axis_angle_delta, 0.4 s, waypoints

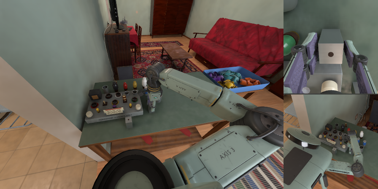R 588 -144 54, 0 0 -100, -100 0 0, 44. Base. Camera 236 -15 530, 69 -13 -71, -18 -98 0

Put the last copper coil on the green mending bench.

position: 0.3 0.8 4.5
base: 0.0 0.0 0.0
